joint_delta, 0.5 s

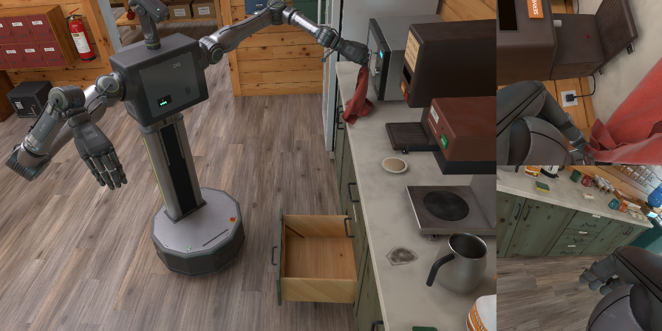R joints 46 71 117 73 -107 38, 567 -450 1261, 0 0 -100, 100 0 0, 114, tips 18 -13 147, 25 124 148, 5 125 149, -15 125 145, -33 123 122. L joints -12 101 97 39 -47 12, 529 857 1140, 2 79 -61, -100 6 3, 0, tips 19 -47 149, 22 -64 150, 8 -53 74, -12 -51 67, -26 -50 61. Torso joints 768. Camera 1554 -623 1947, -64 44 -63, 63 77 -10

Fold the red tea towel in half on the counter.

L521494419528386466500t500484494i501518493m500500500r501500500l501500500
